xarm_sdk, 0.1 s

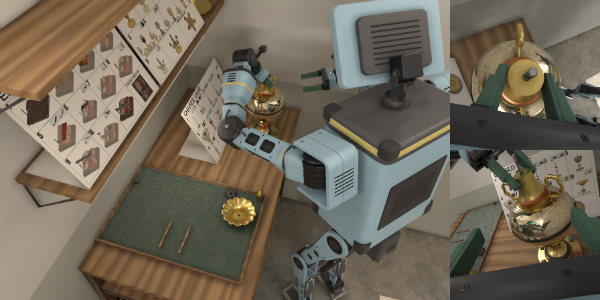R 462 -95 324, 53 81 -25, 79 -58 -20, 110. L 558 33 318, 7 -60 -80, -99 -11 0, 43. Base. Camera -439 818 1274, 58 -34 -74, -51 -86 -1
right.set_servo_cartesian([462.2, -95.5, 324.4, -142.2, -71.2, 17.6])
right.set_gripper_position(847)
left.set_servo_cartesian([557.9, 33.0, 318.1, 180.0, -37.1, -83.7])
left.set_gripper_position(333)
base.move(0.0, 0.0, 0.0)

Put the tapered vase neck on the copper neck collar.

right.set_servo_cartesian([462.2, -95.5, 324.4, -142.2, -71.2, 17.7])
left.set_servo_cartesian([557.9, 33.1, 318.1, 180.0, -37.0, -83.7])
left.set_gripper_position(488)
base.move(0.0, -0.1, 0.0)
